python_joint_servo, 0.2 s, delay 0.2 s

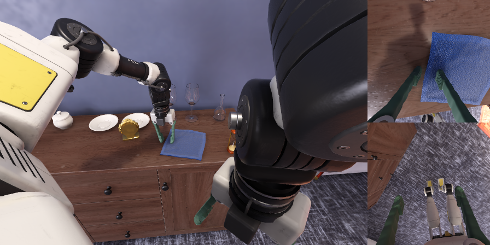R joints 152 -7 -89 112 -74 27 -147, 348 65 1060, 0 0 -100, 0 -100 0, 124. L joints -45 136 38 70 -49 25 150, 640 530 817, 4 -6 -100, 48 -87 7, 36. Torso joints 396. Camera 201 55 1400, 61 51 -60, 64 -77 0
right.servo_j([2.661, -0.128, -1.556, 1.952, -1.298, 0.471, -2.562])
right.gripper.move(0.124)
left.servo_j([-0.783, 2.373, 0.665, 1.219, -0.848, 0.436, 2.610])
left.gripper.move(0.036)
torso.move(0.396)

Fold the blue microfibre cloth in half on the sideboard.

right.servo_j([2.655, -0.130, -1.561, 1.952, -1.296, 0.466, -2.562])
left.servo_j([-0.783, 2.371, 0.666, 1.220, -0.847, 0.436, 2.608])
